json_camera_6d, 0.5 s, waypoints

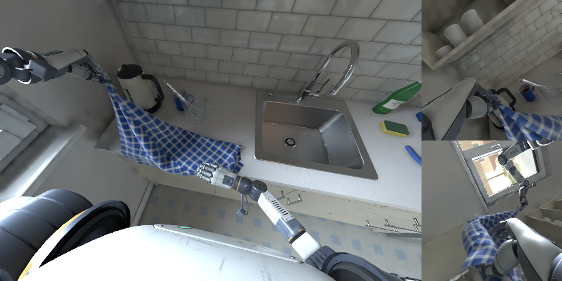R -18 147 628, -59 -13 80, -74 -31 -59, 70, tips 15 4 124, 21 89 125, 4 89 125, -13 90 121, -28 91 109. L -337 -190 442, 16 19 97, -18 97 -16, 0, tips 15 -47 124, 28 -50 126, 3 -49 126, -13 -47 122, -28 -49 109. Head 11 58. Camera 1517, 0 -53 -85
{"right": {"position": [-0.018, 0.147, 0.628], "rotation": [-0.327, 0.941, -0.088, -0.742, -0.313, -0.593], "gripper": 0.070, "thumb": [0.015, 0.004, 0.124], "index": [0.021, 0.089, 0.125], "middle": [0.004, 0.089, 0.125], "ring": [-0.013, 0.090, 0.121], "little": [-0.028, 0.091, 0.109]}, "left": {"position": [-0.337, -0.190, 0.442], "rotation": [0.970, 0.153, -0.187, -0.184, 0.970, -0.159], "gripper": 0.000, "thumb": [0.015, -0.047, 0.124], "index": [0.028, -0.050, 0.126], "middle": [0.003, -0.049, 0.126], "ring": [-0.013, -0.047, 0.122], "little": [-0.028, -0.049, 0.109]}, "head": [0.196, 1.012]}

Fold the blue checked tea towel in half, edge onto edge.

{"right": {"position": [-0.024, 0.147, 0.631], "rotation": [-0.327, 0.941, -0.087, -0.742, -0.313, -0.593], "gripper": 0.070, "thumb": [0.015, 0.004, 0.124], "index": [0.021, 0.090, 0.125], "middle": [0.004, 0.090, 0.125], "ring": [-0.012, 0.089, 0.121], "little": [-0.028, 0.091, 0.109]}, "left": {"position": [-0.337, -0.190, 0.443], "rotation": [0.970, 0.153, -0.188, -0.184, 0.970, -0.159], "gripper": 0.000, "thumb": [0.018, -0.070, 0.114], "index": [0.019, -0.035, 0.118], "middle": [0.005, -0.040, 0.121], "ring": [-0.013, -0.048, 0.122], "little": [-0.028, -0.049, 0.109]}, "head": [0.198, 1.010]}
